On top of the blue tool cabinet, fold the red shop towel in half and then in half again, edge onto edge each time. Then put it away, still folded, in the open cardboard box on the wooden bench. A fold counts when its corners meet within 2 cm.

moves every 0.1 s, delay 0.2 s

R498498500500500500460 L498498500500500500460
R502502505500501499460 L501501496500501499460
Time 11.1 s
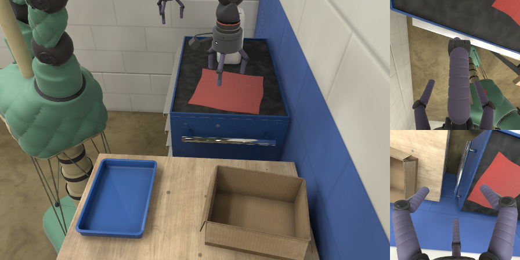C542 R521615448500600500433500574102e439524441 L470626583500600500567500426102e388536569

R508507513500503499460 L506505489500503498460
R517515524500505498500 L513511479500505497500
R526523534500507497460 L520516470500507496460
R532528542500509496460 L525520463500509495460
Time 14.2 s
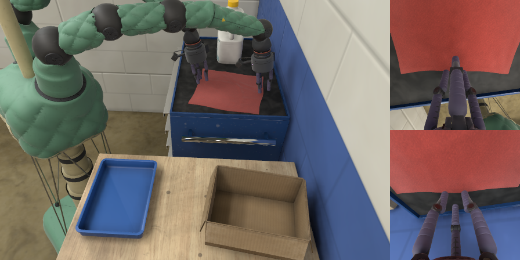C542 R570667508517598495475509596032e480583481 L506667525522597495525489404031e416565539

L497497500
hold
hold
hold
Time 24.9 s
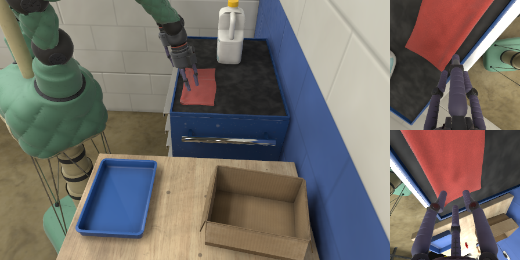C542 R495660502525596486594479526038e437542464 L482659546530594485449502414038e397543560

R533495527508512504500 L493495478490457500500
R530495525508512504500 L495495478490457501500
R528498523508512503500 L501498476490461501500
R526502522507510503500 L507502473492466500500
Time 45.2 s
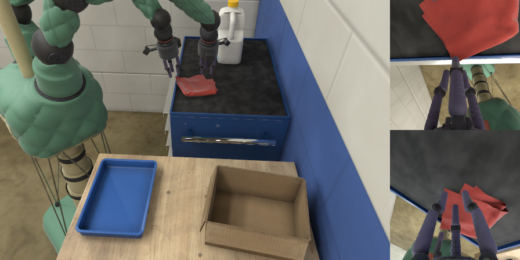C542 R512664538498598521590510458033e458554478 L476663531514598512533507406029e403545540

L502503502498503497500
L504507503497505494500
L505509504497506492500
L505511504497506492500
L504512503498505494500
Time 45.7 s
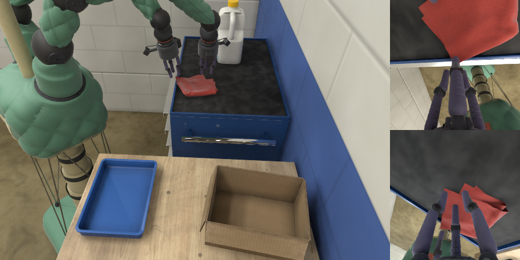C542 R512664538498598521590510458033e458554478 L477664531517598510531505405027e403546542

L503511502
L501510501
hold
hold
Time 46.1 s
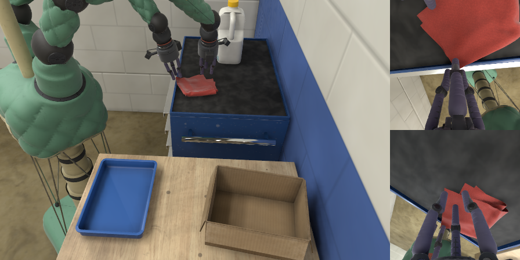C542 R512664538498598521590510458033e458554478 L479668532524597507526500403022e403547544

hold
hold
L499498500500500500478
hold
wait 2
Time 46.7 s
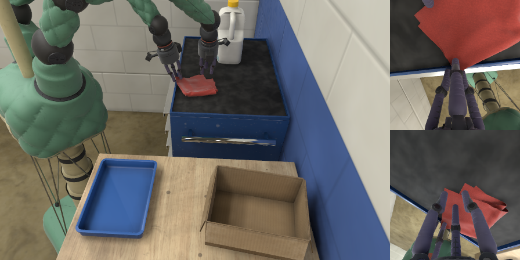C542 R512664538498598521590510458033e458554478 L479669533525597507525500403022e403549544

hold
hold
hold
L498499500
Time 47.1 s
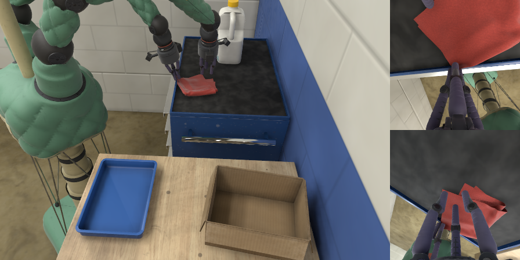C542 R512664538498598521590510458033e458554478 L480669532525597507525500403005e404549544

hold
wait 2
L498496500503498496500
L498493500506497492500
L497491499509496489500
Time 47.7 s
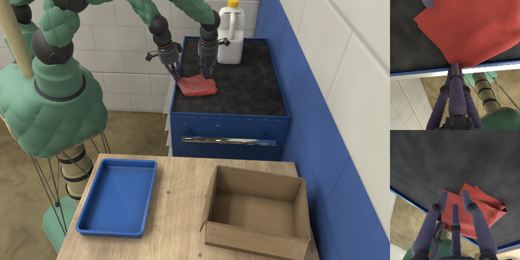C542 R512664538498598521590510458033e458554478 L479670533525597507526500403005e404549544

L496490498511495487500
L497489498512495486500
L498488498513494485500
L498489498512495486500
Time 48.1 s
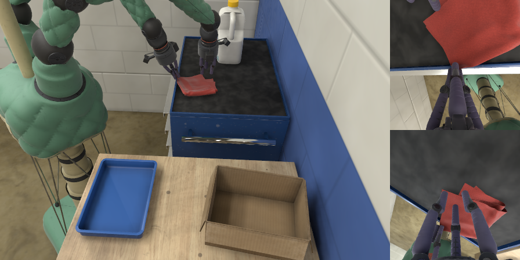C542 R512664538498598521590511458033e458554478 L479668532533593515529505405005e401547541

L499490498510495488500
L499492499507497491500
hold
hold
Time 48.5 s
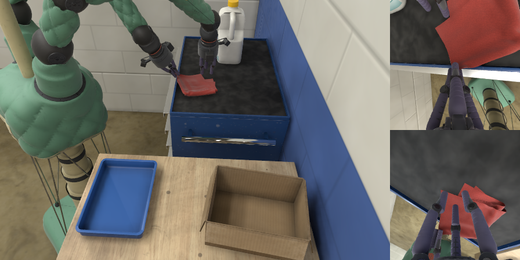C542 R512664538498598521590511458033e458554478 L479665532546584530537513408005e396548535

hold
hold
hold
R497498501499495498497 L498499500
R496499502497490495500 L498500500500500499500
